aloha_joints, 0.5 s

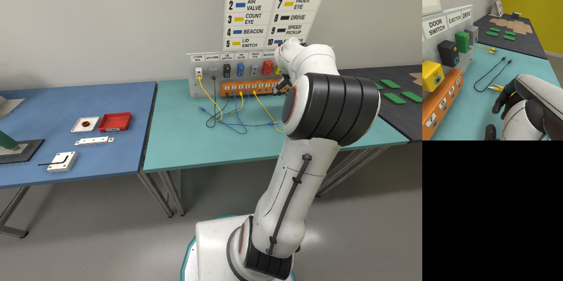R joints 22 16 87 -46 61 79, 671 -321 930, 39 9 -92, -11 -98 -14, 12, tips 24 43 155, 25 91 156, 9 62 105, -14 57 94, -30 55 84. Torso joints 322. Base. Head -8 49. Camera 19 145 1386, 65 -9 -75, -14 -99 0
[0.392, 0.288, 1.522, -0.800, 1.069, 1.386, 0.09, 0.024, 0.043, 0.155, 0.025, 0.091, 0.156, 0.009, 0.062, 0.105, -0.014, 0.057, 0.094, -0.030, 0.055, 0.084, 0.322, 0.000, 0.000, 0.000, -0.135, 0.849]

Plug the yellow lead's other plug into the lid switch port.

[0.520, 0.303, 1.587, -0.922, 0.967, 1.498, 0.09, 0.024, 0.042, 0.154, 0.025, 0.091, 0.156, 0.009, 0.062, 0.106, -0.014, 0.057, 0.093, -0.030, 0.055, 0.084, 0.322, 0.000, 0.000, 0.000, -0.133, 0.849]
